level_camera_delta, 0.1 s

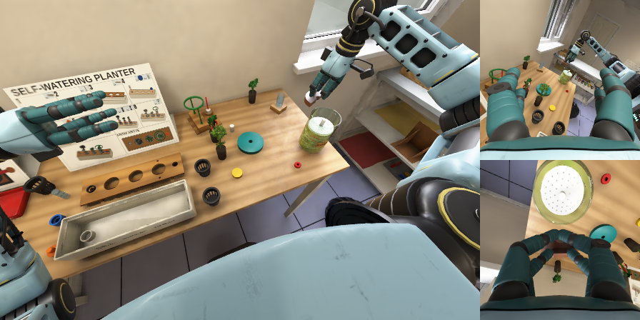R 270 335 484, -7 99 8, -73 1 -69, 0, tips 19 -7 127, 19 4 125, -19 19 131, -19 -19 131. L -252 199 241, 80 7 60, 57 -41 -72, 112, tips 19 66 131, 19 -66 131, -19 -66 131, -19 66 131. Base. Camera 557, 0 84 54, 100 0 0

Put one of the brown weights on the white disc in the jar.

R533505462499542501500t500506497i500491495m500473487r500526487 L500500500500500500500 B500500500
